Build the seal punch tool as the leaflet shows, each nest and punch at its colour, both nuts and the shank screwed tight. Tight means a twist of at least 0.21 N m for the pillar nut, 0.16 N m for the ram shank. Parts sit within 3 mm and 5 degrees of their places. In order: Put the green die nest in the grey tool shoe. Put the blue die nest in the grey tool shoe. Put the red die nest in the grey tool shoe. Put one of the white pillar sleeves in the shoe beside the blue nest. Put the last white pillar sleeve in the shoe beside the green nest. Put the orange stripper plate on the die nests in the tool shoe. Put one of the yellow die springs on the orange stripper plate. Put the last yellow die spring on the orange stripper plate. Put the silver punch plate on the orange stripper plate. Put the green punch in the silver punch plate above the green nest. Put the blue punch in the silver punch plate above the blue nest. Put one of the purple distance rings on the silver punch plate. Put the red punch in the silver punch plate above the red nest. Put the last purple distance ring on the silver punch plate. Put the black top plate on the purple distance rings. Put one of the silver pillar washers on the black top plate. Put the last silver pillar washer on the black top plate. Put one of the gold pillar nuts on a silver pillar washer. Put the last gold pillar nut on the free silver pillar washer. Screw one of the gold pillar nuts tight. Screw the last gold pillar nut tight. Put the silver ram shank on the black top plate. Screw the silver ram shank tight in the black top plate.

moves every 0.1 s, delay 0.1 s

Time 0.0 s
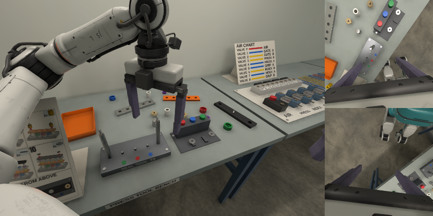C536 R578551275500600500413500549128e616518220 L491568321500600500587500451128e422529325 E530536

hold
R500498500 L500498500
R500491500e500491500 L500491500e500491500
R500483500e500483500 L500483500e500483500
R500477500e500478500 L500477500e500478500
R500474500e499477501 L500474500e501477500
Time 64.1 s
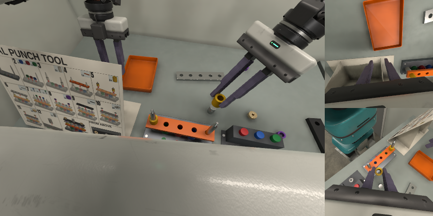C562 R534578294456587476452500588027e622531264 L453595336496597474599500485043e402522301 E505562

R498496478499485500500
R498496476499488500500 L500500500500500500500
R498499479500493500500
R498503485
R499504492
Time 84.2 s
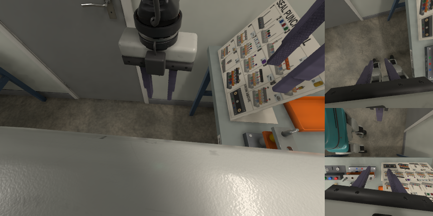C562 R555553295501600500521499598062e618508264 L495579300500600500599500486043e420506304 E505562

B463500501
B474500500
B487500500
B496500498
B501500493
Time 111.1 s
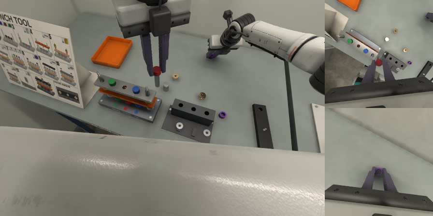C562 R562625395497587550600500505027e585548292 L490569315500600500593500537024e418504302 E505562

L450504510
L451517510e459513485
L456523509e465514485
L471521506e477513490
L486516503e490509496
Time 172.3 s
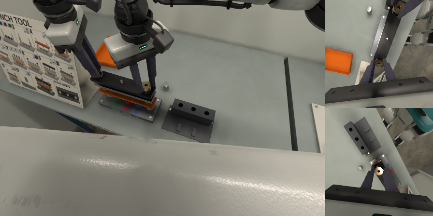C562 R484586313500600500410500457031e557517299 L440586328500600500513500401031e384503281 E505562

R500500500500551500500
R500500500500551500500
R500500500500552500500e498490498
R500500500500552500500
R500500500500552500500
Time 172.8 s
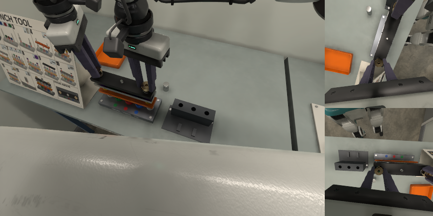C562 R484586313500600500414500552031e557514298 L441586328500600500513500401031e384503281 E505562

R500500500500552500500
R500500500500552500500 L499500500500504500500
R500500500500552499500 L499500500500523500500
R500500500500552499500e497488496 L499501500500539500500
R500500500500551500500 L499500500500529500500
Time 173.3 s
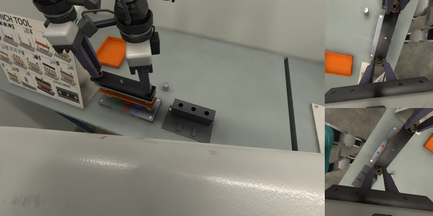C562 R484586313500600500496500600031e556510297 L440586328500600500498500400031e384503281 E505562

R500500500500551500500
R500500499500552500500
R500500499500552500500 L499500500500504500500
R500500499500551500500 L499500500500522500500
R500500499500552499500 L499501500500542500500
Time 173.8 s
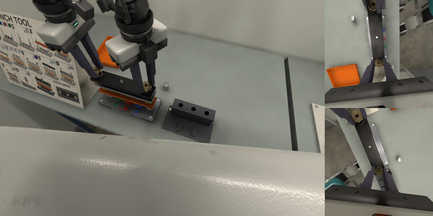C562 R484586313500600500581500559031e555504295 L440586328500600500470500405031e383505281 E505562

R500500499500552499500e494486494 L499501500500551500500e499504501
R500500499500551500500 L499500500500552500500
R500500499500551500500 L499500500500553500500
R500500499500552499500 L499500500500553500500
R500500499500552499500 L499501500501552500500e499503500
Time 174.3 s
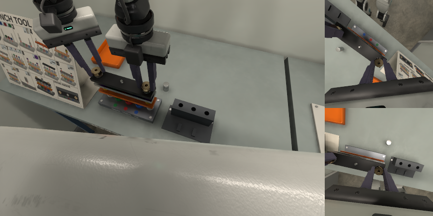C562 R484586313499600500594501465031e553497292 L440586328500600500407500464031e382508282 E505562

R500500499500552500500 L499501500500552500500
R500500499500552500500 L499501500500553500500
R499500499500548499514 L499501500500553500500
R499500499500529499512 L500501500500553500500e499503501
R499500499500510500500 L500501500500553500500
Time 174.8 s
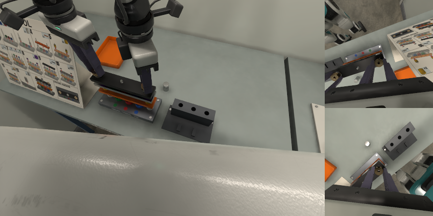C562 R484586313500600500524500403031e548490287 L440586328500600500420500559031e381510282 E505562

L500501500500552500500
R500500501 L500500500500552500500
L500500500500553500500e499502500
L500500500500553500500
L500501500500553500500
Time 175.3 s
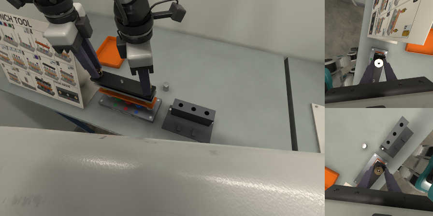C562 R484586313500600500516500401043e548490287 L440586328500600500506500600031e381512283 E505562

R500500500500496500500 L500501500500552500500
R500500500500477500500 L500501500500552500500e499503500
R500500500500457500500 L500501500500553500500
R500500500500449500500 L500501500500553500500
R500500500499447500500 L500501500500549500500e500501500
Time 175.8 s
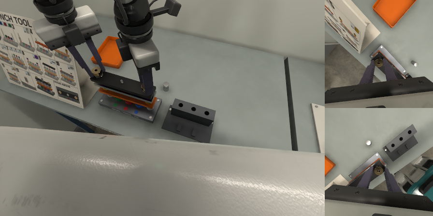C562 R484586313500600500548500412043e550492289 L440586328500600500587500548031e381515283 E505562

R499500500499447500500e506512506 L500501500500530500500
R500500501500450500500 L499500500500511500500
R500500500500469500500
R500500500500490500500
R499500500
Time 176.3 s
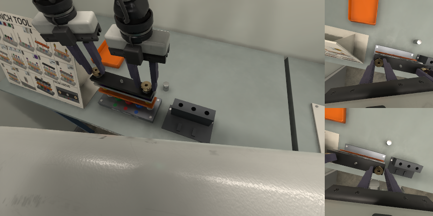C562 R484586313500600500598500480043e553498292 L440586328500600500600500503031e380515283 E505562

R499500500500500500478 L500501500500499500515
L500501500500499500512
hold
hold
hold
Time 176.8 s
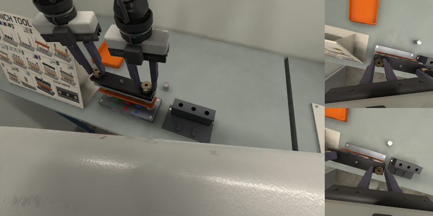C562 R484586313500600500598500481043e553498292 L440586328500600500600500504038e381515283 E505562

hold
R500500500500504500500 L500500500500496500500
R500500500500523500500 L500500500500477500500
R500500500501543500500 L500499500500457500500
R500500500501551500500 L500499500500448500500e501495500
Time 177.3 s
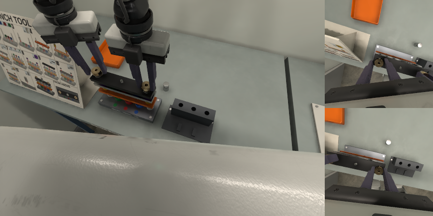C562 R484586313500600500594500467031e552497292 L440586328500600500598500519043e381515283 E505562

R500500500500553500500 L500500500500446500500
R500500500500554500500 L500500500500445500500
R500500500500550500500 L500500500500445500500e500497499
R500500500500531500500 L500500500500445500500
R500500500500510500514 L500500500500446500500e501495499
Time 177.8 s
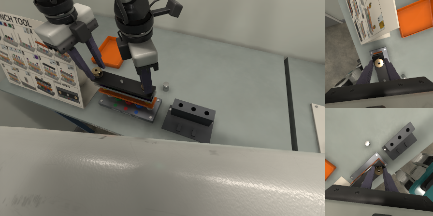C562 R484586313500600500525500403031e549491288 L440587328500600500536500593043e381513283 E505562

R500500500500501500512 L500500500500446500500
L500500500500445500500
L500500500501445500500e501495499
L500500500501446500500
L500500500500446500500
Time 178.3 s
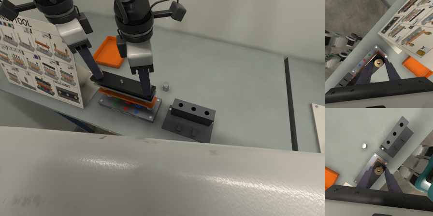C562 R484586313500600500516500401043e548490287 L440586328500600500437500578043e382511282 E505562

L500500500500446500500e502495500
L500500500500446500500
R500500500500496500500 L500500500500445500500e502493499
R500500500500477500500 L500500500500445500500
R500500500500458500500 L500500500500446500500
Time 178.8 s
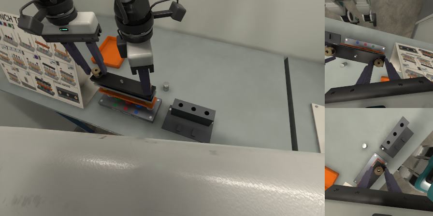C562 R484586313500600500518500402043e548490287 L440587328500600500401500486043e382508282 E505562

R500500500500449500500 L500500500500446500500
R500500500500446500500 L500500500500445500500e503492499
R500500500500446500500 L500500500500445500500
R500500500500447500500 L500500500500446500500
R500500500500447501500 L501500500500446500500
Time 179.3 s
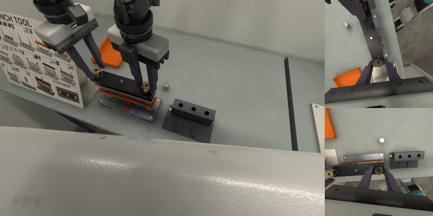C562 R484586313500600500590500456043e552497292 L440586328500600500462500407043e383505281 E505562

R500501500500450501500 L500500500500449500500e504492500
R501500500500469500500 L500500500500468500500
R500500500500489500500
hold
L500500500499500500478
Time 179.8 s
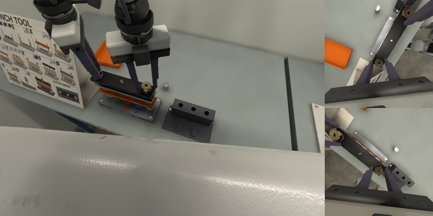C562 R484586313500600500597500523043e555502294 L440587328500600500530500405043e384503281 E505562

R500500500
hold
hold
hold
hold
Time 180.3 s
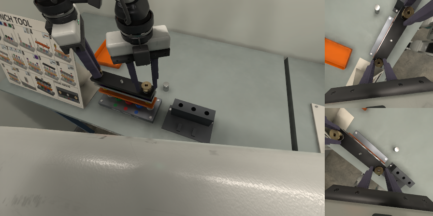C562 R484586313500600500597500522043e555502294 L441587328500600499530499405031e384503281 E505562

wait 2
R500500500500477500500 L500500500501523500500
R500500500500455500500e502507503 L500500500501547500500
R500500500500447500500 L500500500500554500500
R500500500500446500500 L500500500500554500500
R500500500500446500500 L500500500500555500500e498504500
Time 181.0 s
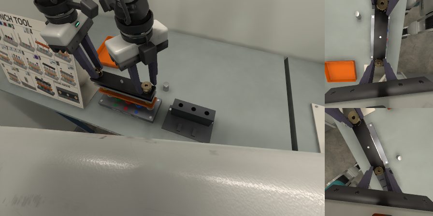C562 R484586313500600500572500569043e555505295 L441587328500600500476500403031e383505282 E505562

R500500500500447500500 L500500500500555500500
R500500500500447500500 L500500500500554500500
R500500500500446500500 L500500500500554500500
R500500500500446500500 L500500500500555500500e498504500
R500500500499447500500 L500500500500555499500
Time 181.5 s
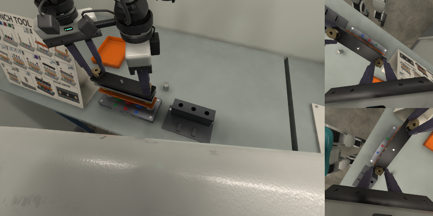C562 R484586313500600500478500598043e557511297 L441587328500600500404499471031e382508282 E505562

R500500500499447500500 L500500500500554500500
R500500501500446500500e500505501 L500500500500554500500e499503500
R500500500500446500500 L500500500500555499500
R500500500500447500500 L500500500500555500500
R500500500500447500500 L500500500500555500500e499503501
